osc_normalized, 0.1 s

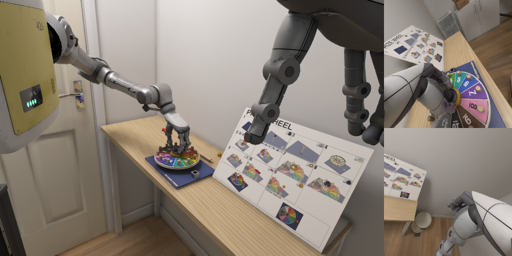R 514 -332 439, 0 0 -100, 100 0 0, 104, tips 9 -10 133, 25 112 135, 7 113 135, -11 113 131. L 452 332 79, -2 0 -100, -71 71 1, 37, tips 14 -24 134, 26 -76 135, 7 -78 136, -11 -44 72. Base. Camera 359 -524 519, 17 91 -38, 99 -16 5

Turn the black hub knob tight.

[0.001, -0.003, -0.001, 0.000, 0.000, 0.000, -1.00, 0.000, 0.000, 0.000, 0.000, 0.000, 0.000, 0.000, 0.000, 0.000, 0.000, 0.000, 0.000, -0.001, 0.001, 0.003, -0.002, -0.003, 0.141, 0.43, 0.000, 0.000, 0.000, 0.000, 0.008, 0.000, 0.000, 0.000, 0.000, 0.000, 0.000, 0.000, 0.000, 0.000, 0.000]
